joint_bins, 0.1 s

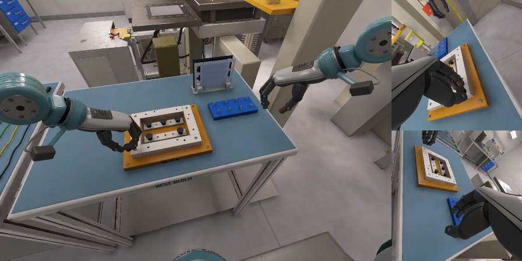R joints 88 85 -69 119 101 -60 -13, 447 -319 140, 3 2 -100, 70 71 3, 29, tips 15 24 125, 24 69 125, 7 69 125. L joints 113 48 -109 116 99 -41 -9, 453 102 83, 0 0 -100, -30 96 -1, 15, tips 15 -30 124, 24 -60 126, 6 -61 125. Torso joints 254. Base. Head -14 50. Camera 165 -19 444, 62 -16 -77, -24 -97 0

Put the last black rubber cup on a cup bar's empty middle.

128 128 128 128 128 128 128 77 128 128 128 128 128 128 128 128 128 125 108 131 112 125 128 137 2 128 128 128 128 128 128 128 128 128 128 128 128 128 128 128
